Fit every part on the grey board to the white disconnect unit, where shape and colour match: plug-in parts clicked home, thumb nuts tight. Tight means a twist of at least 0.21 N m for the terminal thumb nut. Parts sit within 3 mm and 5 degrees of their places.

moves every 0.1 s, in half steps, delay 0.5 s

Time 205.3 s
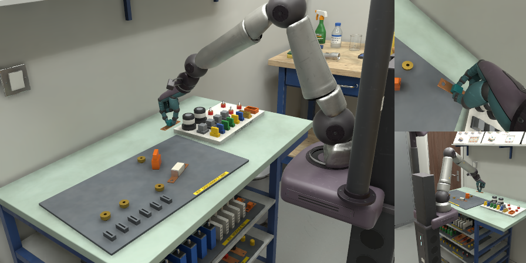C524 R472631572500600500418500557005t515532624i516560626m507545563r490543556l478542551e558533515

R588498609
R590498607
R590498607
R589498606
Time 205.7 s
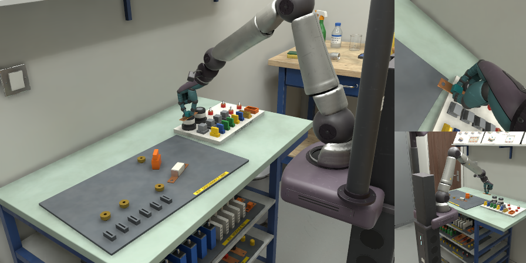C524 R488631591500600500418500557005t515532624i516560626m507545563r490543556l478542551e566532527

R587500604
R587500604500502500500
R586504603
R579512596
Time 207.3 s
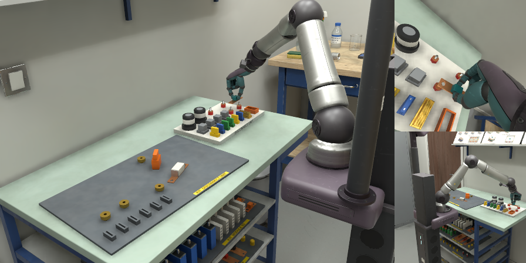C524 R533639648500600500419500558005t515532624i516560626m507545563r490543556l478542551e581545561

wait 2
R502510499
R500522500
R501524502
R501518504
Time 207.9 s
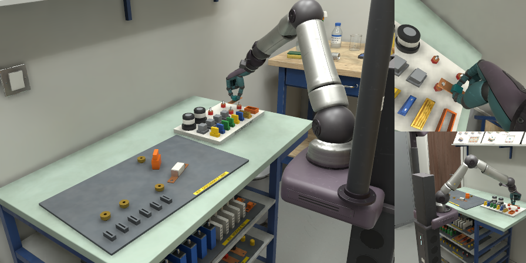C524 R533639647500600500419500558005t516532624i516560626m507545563r490543556l478542551e581545560

R502510503
R501508502
R500506500
R502508499
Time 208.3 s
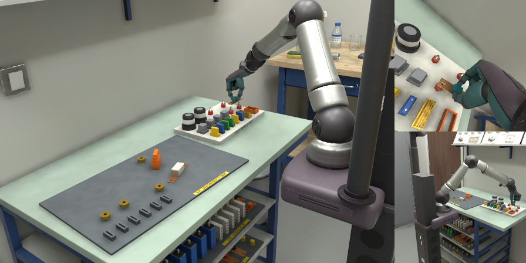C524 R533641648500600500419500558005t516532624i516560626m507545563r490543556l478542551e581546561

hold
hold
hold
R500504497
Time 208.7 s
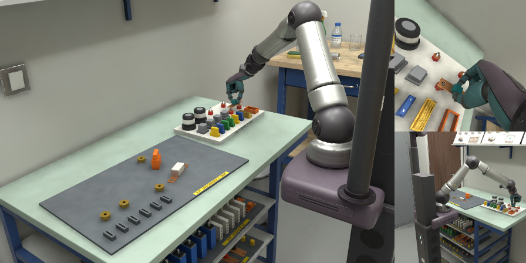C524 R533644648500600500419500558005t516532624i516560626m507545563r490543556l478542551e581547563

R500508497
R500512497
R500512497
R500508497
hold
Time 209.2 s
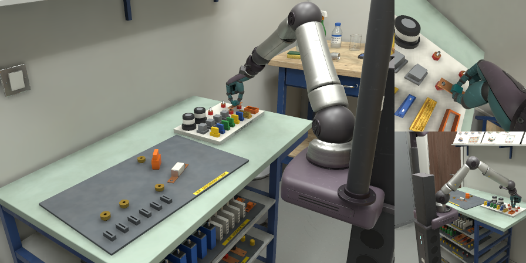C524 R533645649500600500419500558005t516532624i516560626m507545563r490543556l478542551e581548563

hold
Rt501506498i501494498
R500498497t500499500i500499500
Rt500498500i500502500
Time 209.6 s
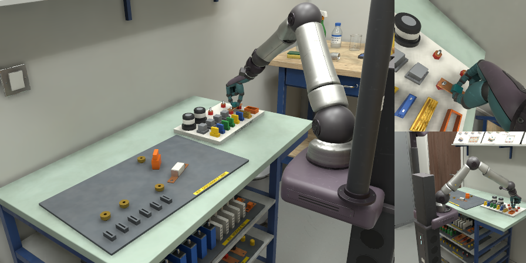C524 R533647648500600500419500558005t516532624i516560626m507545563r490543556l478542551e581549564

Rt500496500i499504500
R502498499t500495500i499507500m500500502r500499502l500499501
Rt500497500i499505500m500497504r500497503l501498505
Rm500499507r500499505l500499503
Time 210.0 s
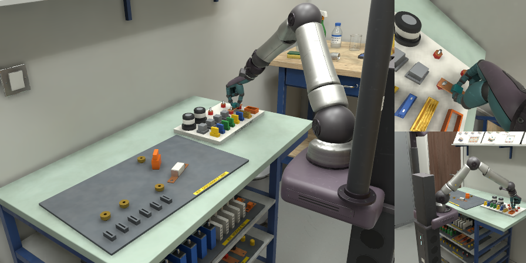C524 R533647648500600500419500558007t516531624i516561626m507545563r490543556l478542551e581549564

R500494497i500500499m500500504r500499503l501498503
R499478496m500500503r500500502l501498503
R496460491m499500502r500500502
R484448469r500500502l500500502e486470463
R469448446t500494500i500506500m500500502r500500502l500500502e483460448
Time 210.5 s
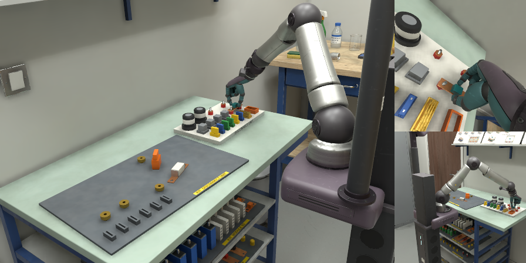C524 R533647648500600500419500558014t515526624i515567626m507544565r490542558l478541553e581549564

R451460417m500500502r500500502e480456435
R441474399m500500502r500500502e482458431
R435488389m500500502r500500502e482462431
R432494385e482464433
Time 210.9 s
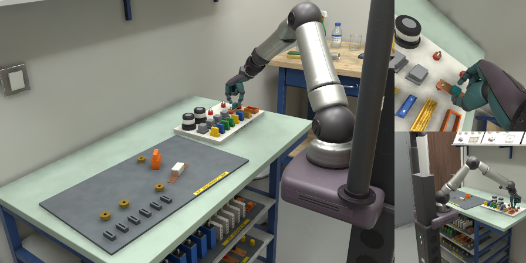C524 R533644648500600500419500558014t515526624i515567625m507543570r490541562l479539557e581547563

R431496384m500501502e482470433
R431498384m500501501e480474435
R434498384
R434498384
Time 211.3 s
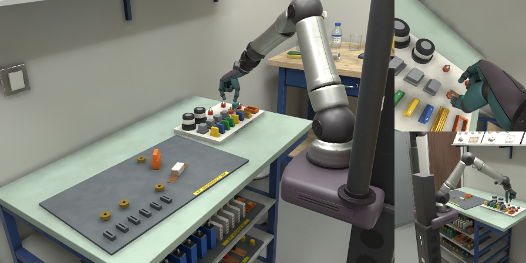C524 R525637636500600500419500558022t515521624i515573625m506543572r490541564l479538559e578540552

R434498384
R434500384
R436500383
R436498383
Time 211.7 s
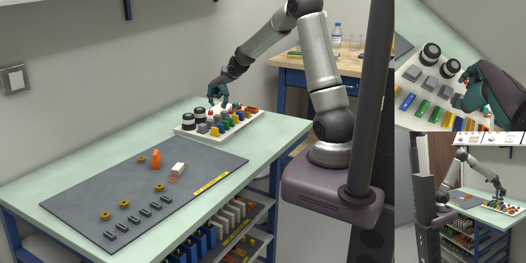C524 R513636615500600500419500558023t515521624i515573625m506543574r490541566l479538559e575534540

R436498383
R436498383
R436500383
R436498383
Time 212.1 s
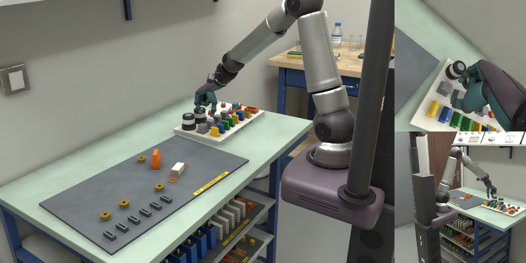C524 R500636595500600500419500558023t515520624i515573625m506544574r490541566l479538559e571531529

R437498382
R437498382
R439498381e469516410
R439500381e471522409
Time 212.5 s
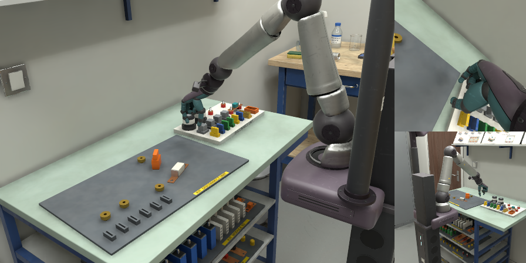C524 R489636574500600500419500558023t515520624i515573625m506544574r490541566l479538559e566530517

R439498381e473524412
R440498382e478526419
R440498382e479530423
R442498381e480534425
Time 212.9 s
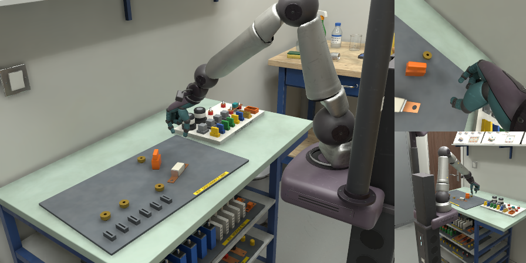C524 R477636553500600500419500558023t515520624i515573625m506544574r490541566l479538559e561531503

R442498381e480536427
R442498381e479538430
R442500381e477542434
R442500381e478546439
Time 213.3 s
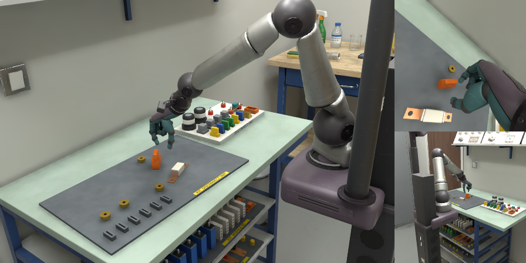C524 R465636532500600500419500558023t515520624i515573625m506544574r490541566l479538559e556535487

R443498383e478548441
R444498381e476550445
R446504383e472554451
R447512385
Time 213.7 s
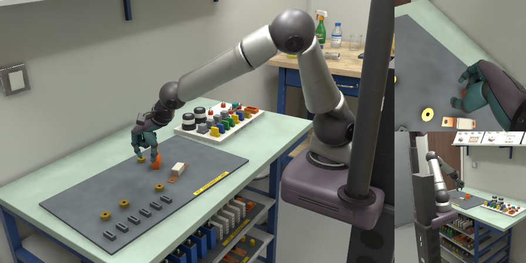C524 R454636511500600500419500558023t515520624i515573625m506544574r490541566l479538559e553541474

R453528400
R462542418
R476552445
R487552467
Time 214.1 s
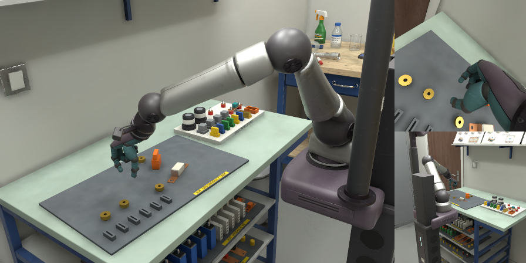C524 R444636490500600500419500558023t515520624i515573625m506544574r490541566l479538559e549550464

R495534486
hold
hold
R503498500
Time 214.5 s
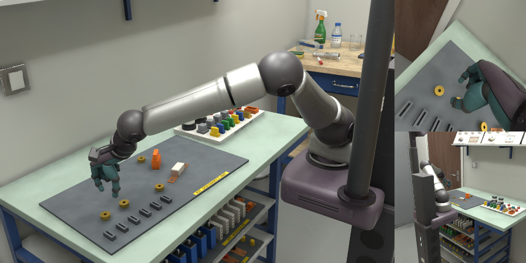C524 R435641471501600500419500558023t515520624i515573625m506544574r490541566l479538559e543560456

hold
hold
hold
R504498502
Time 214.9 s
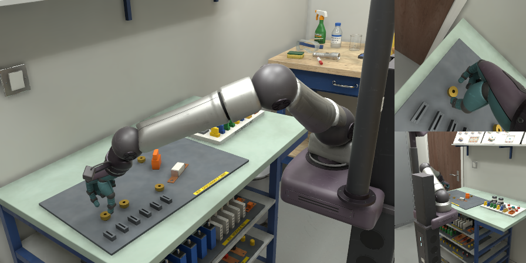C524 R432648467500600500419500558023t515520624i515573625m506544574r490541566l479538559e540565454

R505498504
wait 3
R503508500
R503520500
R503526500
R503524500
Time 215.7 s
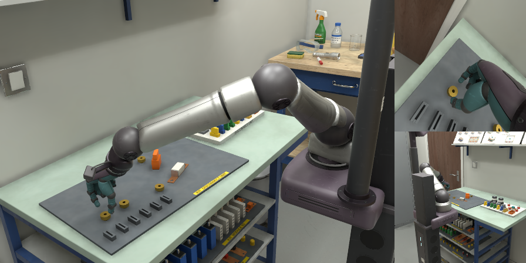C524 R433648467500600500419500558023t515520624i515573625m506544574r490541566l479538559e540565454

R503520500
R503518500
R503512500
hold
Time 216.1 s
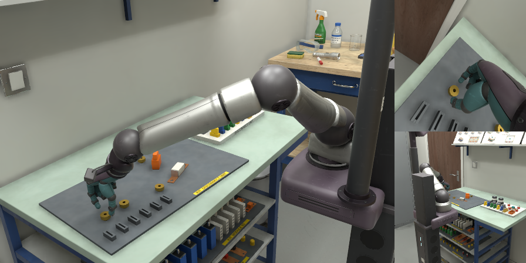C524 R433650467500600500419500558023t515520624i515573625m506544574r490541566l479538559e540566454

hold
Rt500505500i500496500
hold
Rt500505500i500496500
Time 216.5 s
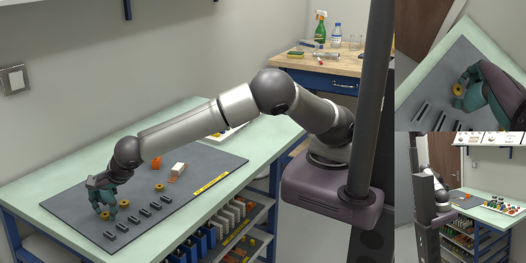C524 R433654467500600500419500558023t515520624i515573625m506544574r490541566l479538559e539568453

Rt500504500i500496500
Rt500504500i500496500
Rt500504500i500496500
Rt500502500i500499500
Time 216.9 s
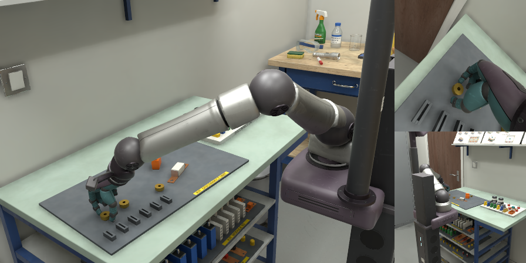C524 R433655467500600500419500558020t515523624i515571625m506544574r490541566l479538559e539568453

Rt500506498i500495498m500500499r500500499l500501499
Rt500510497i501490497m500500497r500500497l501501498
Rt500510497i501489497l501501497
Rt501510498m500500497r500500497
Rm500500497r500500497l500500498
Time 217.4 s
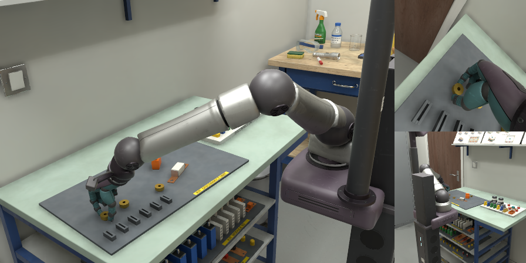C524 R433655467500600500419500558013t515527625i515568625m506544574r490541566l479538559e539568453

Ri502490498m500500497r500500497l500500498
Rt500510497m500500497r500500497l500500498
hold
Rm500500497r500501497l500501498
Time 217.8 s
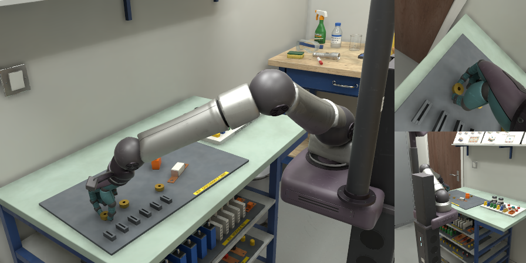C524 R433655467500600500419500558011t515529624i515567625m506544572r490541563l479540557e539568453

R503494500
R503476500m500500497l500501498
R504454505m500501498r499501499
R511432517
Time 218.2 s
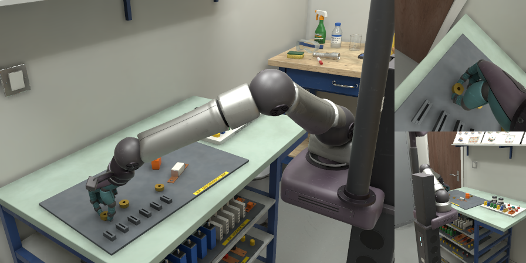C524 R433655467500600500419500558011t516529624i515566625m507544568r490541560l479540554e539568453

R520418535
R533416563
R544422587
R553442605
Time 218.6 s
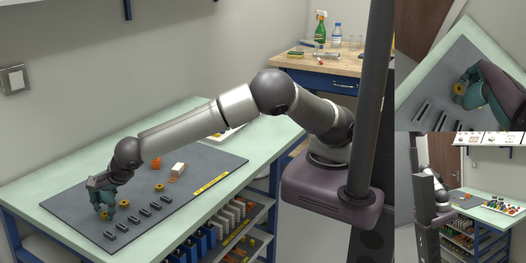C524 R433654467500600500419500558011t516529624i516567625m507544565r490541557l478541552e539567453

R558460615
R561478619
R564488623
R565496624
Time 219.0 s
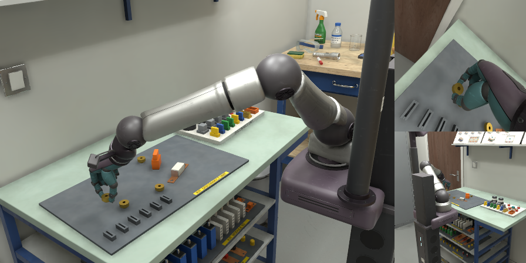C524 R435641472500600500418500558012t516529624i516567625m507545563r490542556l478541551e544559457

R566498623
R565498621
R565498621
R565498621
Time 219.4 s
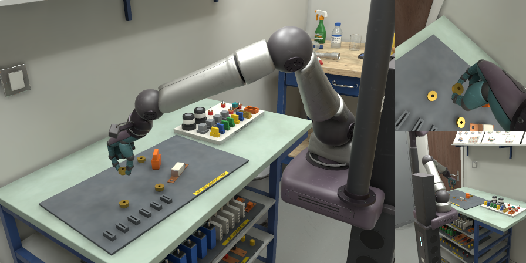C524 R445633492500600500419500558012t516529624i516567625m507545563r490542556l478541551e550547467

R568498622
R568498622
R568498622
R567498620
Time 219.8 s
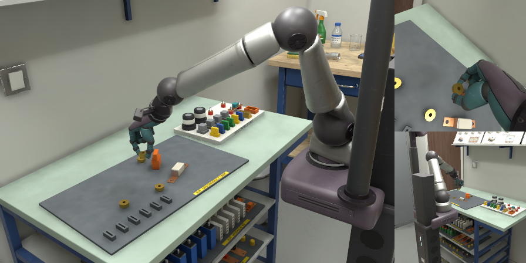C524 R456632514500600500419500558012t516529624i516567625m507545563r490542556l478541551e555539478

R568498619
R570498620
R570498620
R570498620
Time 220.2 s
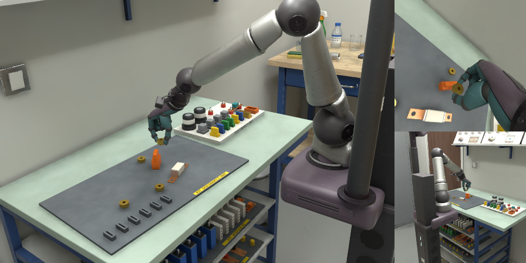C524 R468632536500600500419500558012t516529624i516567625m507545563r490542556l478541551e559533491

R571498619
R572496621
R572496621e515504559
R572498621
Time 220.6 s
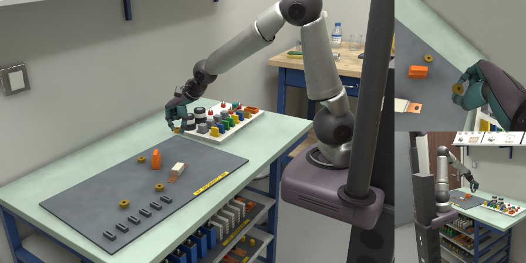C524 R479633557500600500419500558012t516529624i516567625m507545563r490542556l478541551e564530504

R573498618
R573498618
R573498618
R573500618
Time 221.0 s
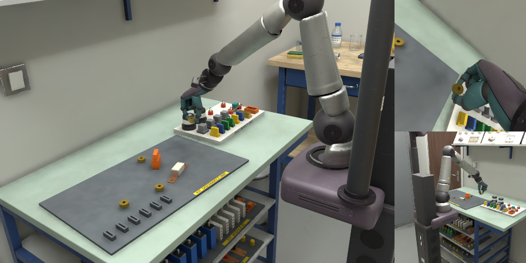C524 R491633578500600500419501558012t516529624i516567625m507545563r490542556l478541551e568529517

R574500617501502502500
R573500615t499509498i501489497m500500499r500501499l500501500
R574502612
R566512603
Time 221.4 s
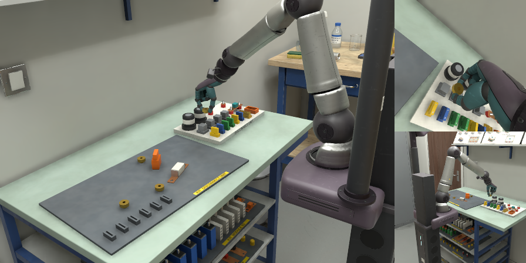C524 R504632600500600500419501558012t516529624i516567625m507545563r490542556l478541551e571531527

R558524589
R543534566
R530538542
R516528521e497518525
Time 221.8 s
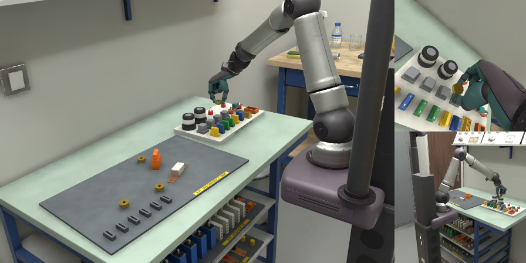C524 R516632621500600500419500558012t516529624i515567625m507545563r490542556l478541551e572534539

hold
hold
hold
hold
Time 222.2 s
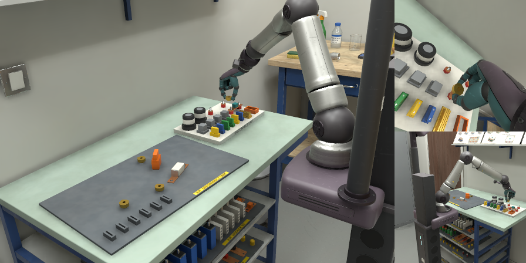C524 R527636638500600500419500559012t515529624i515566625m507545562r490543556l478542551e574540552

R502498499
hold
R500498497
hold
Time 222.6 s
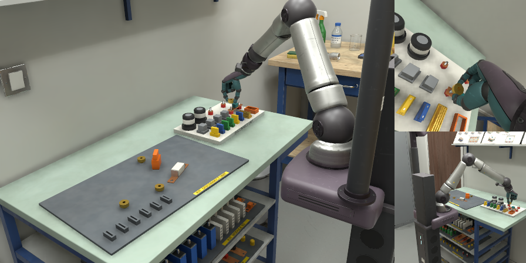C524 R529640641500600500419500559012t515529624i515566625m507545562r490543556l478542551e574543555

hold
R500512497
R500522497
R500526500
R500516503
R501510504
R501508504
R501510502
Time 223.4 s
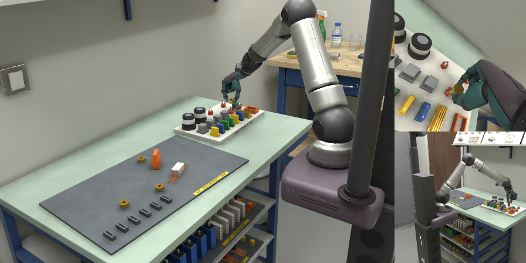C524 R528640640500600500419500559012t515529624i515566625m507545562r490543556l478542551e574543555

R500508497
R502506496
hold
hold
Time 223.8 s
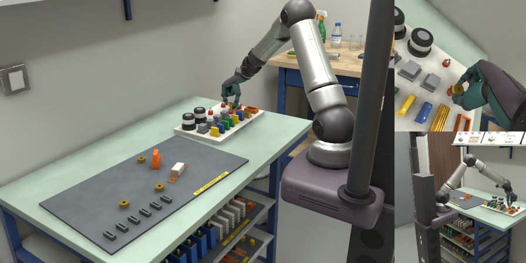C524 R528644641500600500419500559012t515529624i515566625m507545562r490543556l478542551e574544557

hold
Rt500507498i501492498
Rt500502499i500497499
Rt500499500i500501500
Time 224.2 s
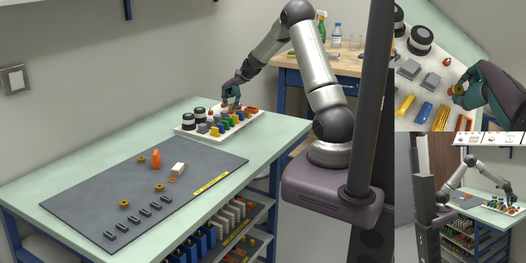C524 R528646641500600500419500559012t515529624i515566625m507545562r490543556l478542551e574545558

Rt500498500i500502500
R501498494
R500500477500498500500
R500500464
R520500493
R534500534
R518500557i501495499
R489500549i500493499
